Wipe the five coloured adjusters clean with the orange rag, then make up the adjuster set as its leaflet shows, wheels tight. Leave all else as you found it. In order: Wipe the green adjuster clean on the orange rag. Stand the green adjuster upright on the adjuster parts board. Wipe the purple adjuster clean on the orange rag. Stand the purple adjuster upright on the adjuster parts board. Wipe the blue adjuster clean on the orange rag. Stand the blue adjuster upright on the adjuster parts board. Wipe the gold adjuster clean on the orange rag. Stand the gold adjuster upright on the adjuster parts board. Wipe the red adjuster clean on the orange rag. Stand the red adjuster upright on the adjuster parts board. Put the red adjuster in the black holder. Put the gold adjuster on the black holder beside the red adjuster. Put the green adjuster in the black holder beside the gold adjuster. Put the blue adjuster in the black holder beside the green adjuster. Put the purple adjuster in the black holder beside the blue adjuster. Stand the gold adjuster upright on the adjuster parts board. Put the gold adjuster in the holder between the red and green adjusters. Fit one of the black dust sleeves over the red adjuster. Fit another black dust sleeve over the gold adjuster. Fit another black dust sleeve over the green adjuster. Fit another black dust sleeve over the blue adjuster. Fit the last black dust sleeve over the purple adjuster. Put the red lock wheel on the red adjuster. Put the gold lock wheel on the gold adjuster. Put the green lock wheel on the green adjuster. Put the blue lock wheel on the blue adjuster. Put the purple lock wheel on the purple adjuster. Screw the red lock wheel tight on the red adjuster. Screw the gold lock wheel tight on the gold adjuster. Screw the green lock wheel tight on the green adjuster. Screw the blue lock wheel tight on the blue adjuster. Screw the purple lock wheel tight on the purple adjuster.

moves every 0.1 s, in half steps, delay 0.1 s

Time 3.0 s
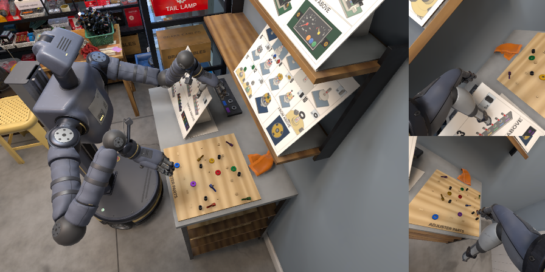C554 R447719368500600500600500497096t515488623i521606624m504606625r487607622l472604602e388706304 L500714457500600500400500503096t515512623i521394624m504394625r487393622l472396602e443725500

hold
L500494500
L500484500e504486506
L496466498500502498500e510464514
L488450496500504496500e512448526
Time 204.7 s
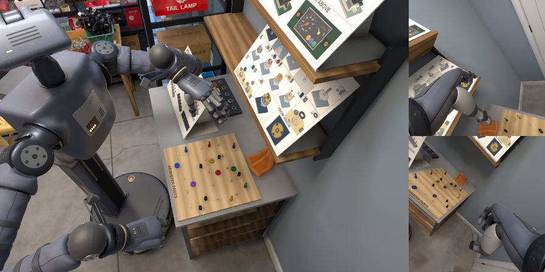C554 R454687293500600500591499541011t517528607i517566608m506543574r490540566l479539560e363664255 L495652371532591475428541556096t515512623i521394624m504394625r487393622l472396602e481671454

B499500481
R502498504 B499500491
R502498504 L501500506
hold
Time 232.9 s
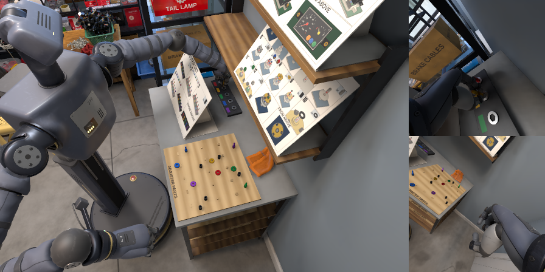C554 R451687290500600500593500538011t517528607i517566608m506543574r490540566l479539560e358665256 L521760529500600500531500405004t515464624i524446626m506444625r490457556l478458551e460669501

Lt502490497i498507497
hold
L500502500
L500504500t502492498i498506498m500505498
L503508499t502494498i499505498m500504498
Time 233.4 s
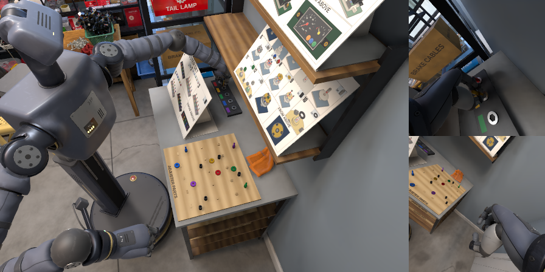C554 R451687290500600500593500538011t517528607i517566608m506543574r490540566l479539560e358665256 L521760529500600500531500405004t515464624i524446625m506444625r490457556l478458551e460670500

L505512498e509502488
L505514498500502500500
L503510499t501493498
L500510500
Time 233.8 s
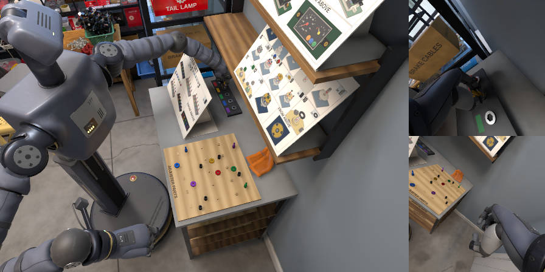C554 R451687290500600500593500538011t517528607i517566608m506543574r490540566l479539560e358665255 L522763529500600500531500405005t516465624i524446625m506445625r490457556l478458551e462671498

L500508500
L500506500
Lt502491498i498505498
Li498506498m499504499
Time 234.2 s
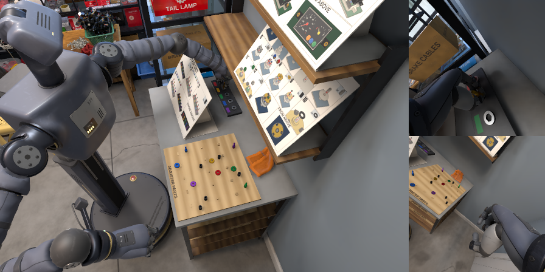C554 R451687290500600500593500538011t517528607i517566608m506543574r490540566l479539560e358665256 L522764529500600500531500405004t516465624i524447625m506445624r490457556l478458551e462671498

Lt502489497
Lm500505498
Lt501492497i499505498m500503498
Lt500497499i500502499m500501499
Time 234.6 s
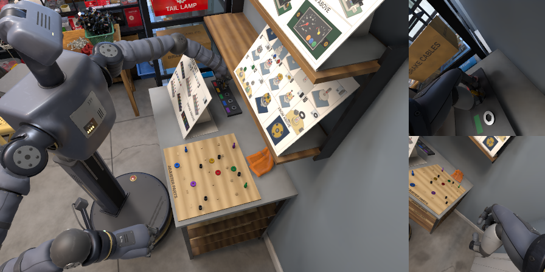C554 R451687290500600500593500538011t517528607i517566608m506543574r490540566l479539560e358665255 L522764529500600500531500405004t516465624i524447625m506445625r490457556l478458551e462671498

Lt500501500i500499500m500499500
Lt500502500i500497500m500498500
Lt500504500i500496500m500497500
Lt500504500i500496500m500496500
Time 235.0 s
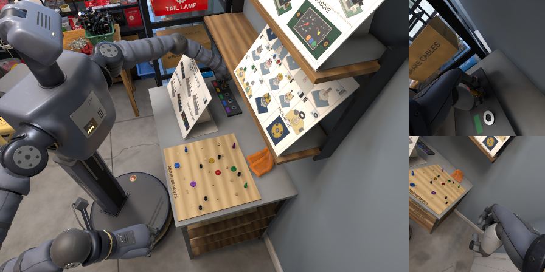C554 R451687290500600500593500538011t517528607i517566608m506543574r490540566l479539560e358665256 L522764529500600500531500405008t515467624i524444625m506443625r490457556l478458551e462672498

Lt500506500i500489500m500491500r500502504l500501501
L498500499t500504500i499491500r500501503l500502505
Lt500502500i499494500r500502507l500501504
Ll500501503
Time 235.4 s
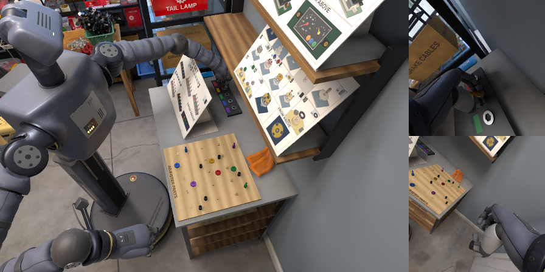C554 R451687290500600500593500538011t517528607i517566608m506543574r490540566l479539560e358665256 L522765529500600500531500405023t515472624i524435625m506435625r490458559l478460554e462672498

Lm501500501r500500504l501500502
Lr500500502
Lr500500502l500500502
Ll500500502
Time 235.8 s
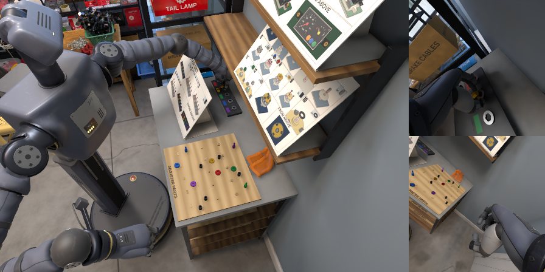C554 R451687290500600500593500538011t517528607i517566608m506543574r490540566l479539560e358665256 L522765529500600500531500405023t515472624i524434625m507434626r490459564l479460557e462672498

Lr500500502
Lt500501500i500499500m500499500
L500496500l501500501
L500490500
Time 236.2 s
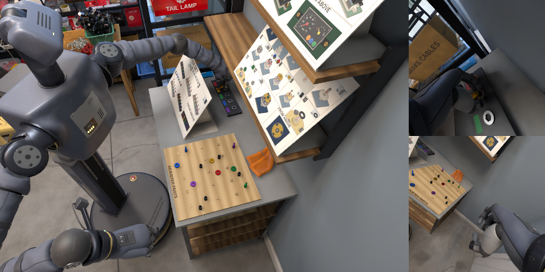C554 R451687290500600500593500538011t517528607i517566608m506543574r490540566l479539560e358665256 L522764529500600500531500405024t515473624i524433625m507433626r490459566l479460559e462671498

L500478500l500501501
L500468500
L500460496500502500500
L498458495500506500500
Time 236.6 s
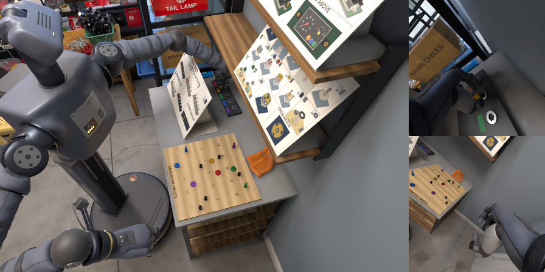C554 R451687290500600500593500538011t517528607i517566608m506543574r490540566l479539560e358665256 L522758529500600500530500405025t515473624i524433625m507433626r490459566l478461560e460668501

L487462500504522495500
L478470501508538490500
L488482468507544492500
L510490427503540497500
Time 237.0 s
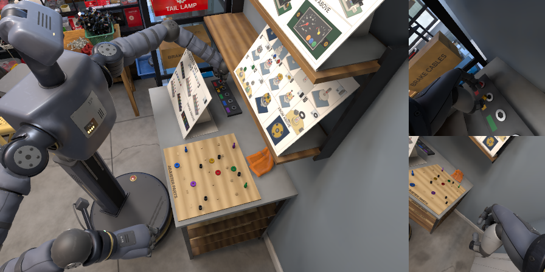C554 R451687290500600500593500538011t517528607i517566608m506543574r490540566l479539560e359665256 L519752527505600504508503400025t515473624i524433625m507433626r490459566l478461560e451661510

L528496395500534500500e517496487
L538498380499532502500e536500473
L539498370500530504500e546504462
L537496364500528506500
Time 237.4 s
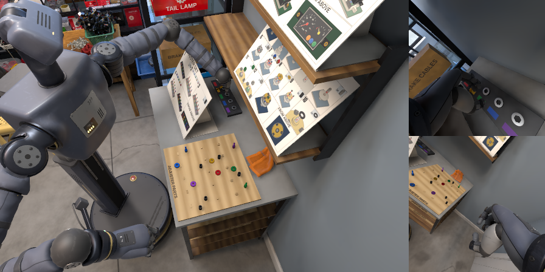C554 R451687290500600500593500538011t517528607i517566608m506543574r490540566l479539560e358665256 L526751502505600503483504401025t515473624i524433625m507433626r490459566l478461560e457661505

L538496363498526506500
L538498361498526506500
L537500358498526506500e556510429
L536502356498528506500e554510422
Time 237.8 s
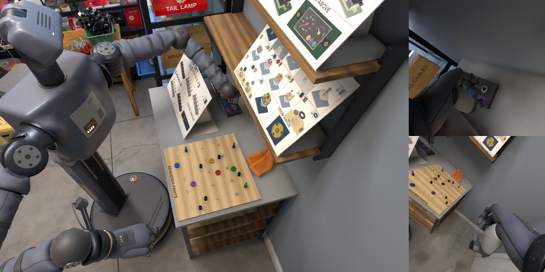C554 R451687290500600500593500538011t517528607i517566608m506543574r490540566l479539560e358665256 L534750472501600501464501407025t515473624i524433625m507433626r490459566l478461560e469664492

L532502356500530504500e549508418
L523502355499534504500e542510420
L516502357499536502500e535510421
L511502359500538500500e528510425
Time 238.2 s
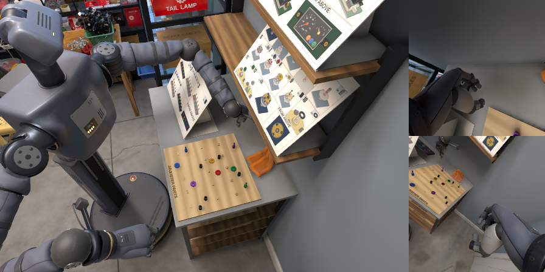C554 R451687290500600500593500538011t517528607i517566608m506543574r490540566l479539560e358665255 L539751441498600501443500418025t515473624i524433625m507433626r490459566l478461560e478666475

L507504360498540499500e523512425
L502504360498542499500e519510426
L498504361498542499500e515508425
L497502364498542499500e511508423
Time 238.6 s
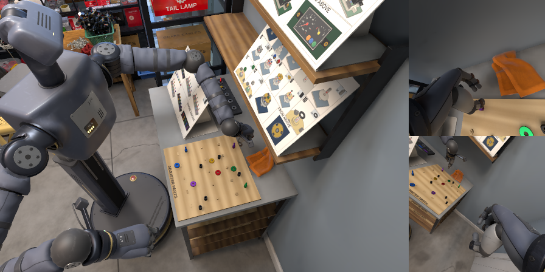C554 R451687290500600500593500538011t517528607i517566608m506543574r490540566l479539560e358665256 L540752411498600501421499439025t515473624i524433625m507433626r490459566l478461560e483668458

L498502367498542499500e507506422
L499504370499542497500e504508420
L497506380499538497500e499514423
L499510393498534499500e493514431
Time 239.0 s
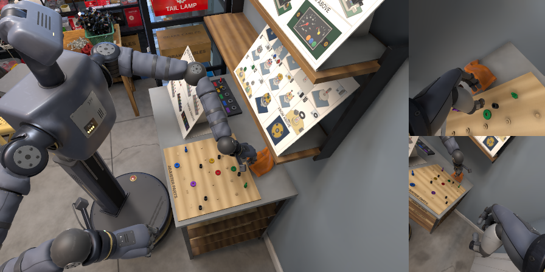C554 R451687290500600500593500538011t517528607i517566608m506543574r490540566l479539560e358665256 L540753384499600501406500465025t515473624i524433625m507433626r490459566l478461560e483670441

L499514423498526499500e492512446
L499516451498516499500
L500512477498508499500
L501508492
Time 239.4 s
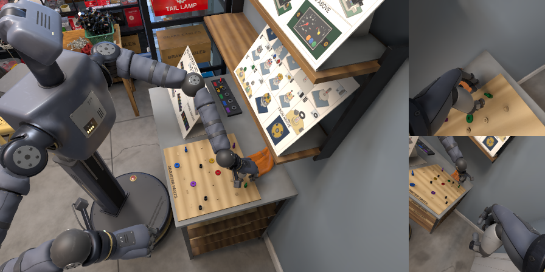C554 R451687290500600500593500538011t517528607i517566608m506543574r490540566l479539560e358664256 L539756371499600500402499479025t515473624i524433625m507433626r490459566l478461560e482673432

hold
hold
hold
L500508500500494500500
L501518498500488500500
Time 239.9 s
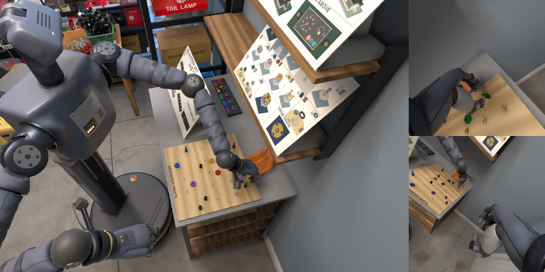C554 R451687290500600500593500538011t517528607i517566608m506543574r490540566l479539560e358664256 L540756371500600500402500478025t515473624i524433625m507433626r490459566l478461560e481674431

L501530498500484500500
L501538498501484498500
L501542498
L499536497500496500500
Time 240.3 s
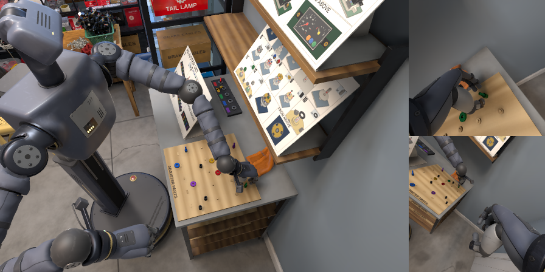C554 R451687290500600500593500538011t517528607i517566608m506543574r490540566l479539560e358664256 L540763371500600500405500468025t515473624i524433625m507433626r490459566l478461560e478680425

L500524500
L500514500
L500504500
hold
